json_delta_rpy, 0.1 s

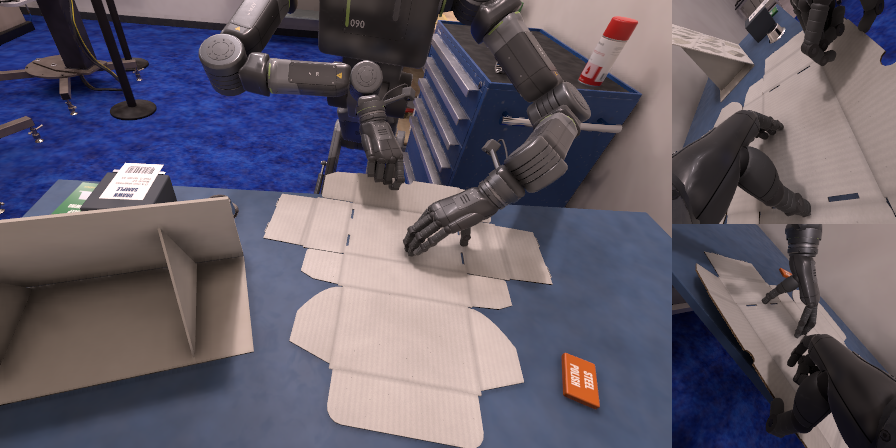R 371 106 37, 11 7 -99, 82 56 13, 31, tips 17 15 108, 16 77 107, 6 43 74, -10 40 66, -22 39 60. L 497 233 15, 3 -2 -100, -33 94 -3, 96, tips 15 12 123, 21 -106 124, 3 -108 125, -13 -107 122, -28 -104 102. Base. Camera 1017 109 503, -72 -11 -69, -23 97 8

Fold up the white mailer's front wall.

{"right": {"position": {"x": 6.9, "y": 0.3, "z": 6.4}, "grip": 0.28, "thumb": {"thumb_x": -0.5, "thumb_y": 1.2, "thumb_z": -0.1}}}
